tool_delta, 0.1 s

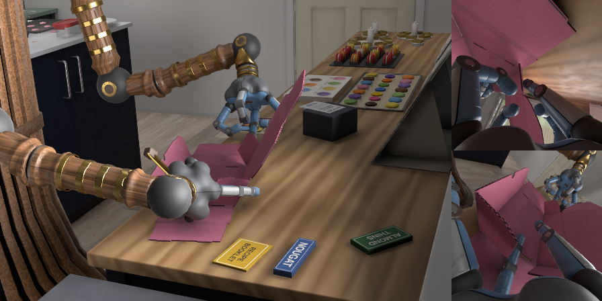R -86 571 1349, 14 33 93, 99 0 -15, 195, tips 0 -149 154, 32 6 190, -9 124 172, -20 0 187. L 40 552 1608, 0 72 -69, 29 66 69, 16, tips 0 1 179, 35 0 132, 0 -35 132, -34 0 132. Base. Camera 1411, -2 34 94, 100 5 0

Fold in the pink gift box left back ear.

R495499504501504500500t500500500i500500500m500500500r486502504 L500500501500500500501t500500499i499501500m500500500r500500500 B500500500
